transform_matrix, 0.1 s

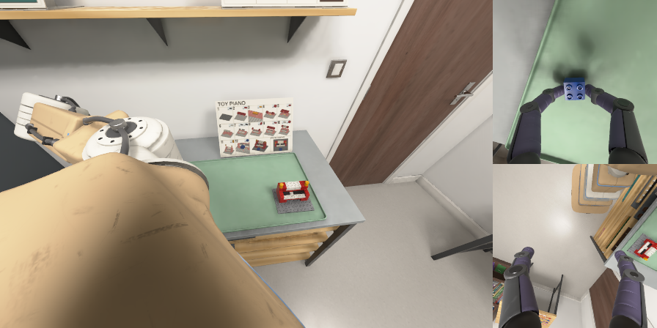R 282 -199 456, 0 0 -100, 0 100 0, 126, tips 0 -74 146, 0 74 147. L -54 676 28, 0 1 -100, 99 11 0, 27, tips 0 22 145, 0 -22 146. Base. Head 58 46. Camera 56 71 652, 37 59 -72, 84 -54 0
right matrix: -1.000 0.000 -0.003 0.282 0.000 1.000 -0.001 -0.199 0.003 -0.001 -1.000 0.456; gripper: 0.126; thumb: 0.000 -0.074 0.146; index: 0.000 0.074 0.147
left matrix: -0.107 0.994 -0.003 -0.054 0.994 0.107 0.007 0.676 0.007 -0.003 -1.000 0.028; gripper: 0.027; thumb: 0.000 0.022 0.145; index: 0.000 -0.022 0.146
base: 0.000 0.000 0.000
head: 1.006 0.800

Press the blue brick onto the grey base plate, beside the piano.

right matrix: -1.000 0.000 -0.002 0.282 0.000 1.000 0.000 -0.199 0.002 0.000 -1.000 0.456
left matrix: -0.107 0.994 -0.003 -0.053 0.994 0.107 0.007 0.676 0.007 -0.002 -1.000 0.045; gripper: 0.012; thumb: 0.000 0.014 0.143; index: 0.000 -0.010 0.143
